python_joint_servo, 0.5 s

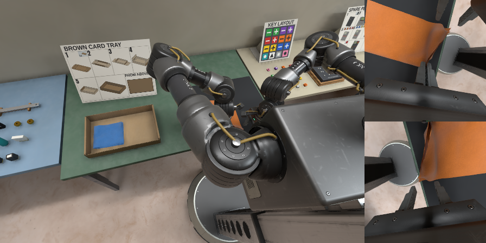R joints 81 3 -115 124 -69 -24 115, 303 -46 834, -1 9 -100, 100 7 0, 46. L joints 82 18 -117 131 -57 -32 107, 328 84 850, 5 -26 -96, -100 -7 -4, 3. Torso joints 774. Base. Camera -16 389 1606, 47 -12 -88, -18 -98 4
right.servo_j([1.406, 0.046, -2.007, 2.169, -1.202, -0.421, 2.000])
right.gripper.move(0.046)
left.servo_j([1.436, 0.318, -2.036, 2.291, -0.993, -0.556, 1.872])
left.gripper.move(0.003)
torso.move(0.774)
base.move(0.000, 0.000, 0.000)

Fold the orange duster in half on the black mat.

right.servo_j([1.405, 0.001, -2.015, 2.160, -1.227, -0.418, 2.048])
right.gripper.move(0.043)
left.servo_j([1.398, 0.271, -2.070, 2.297, -1.018, -0.668, 1.916])
left.gripper.move(0.005)
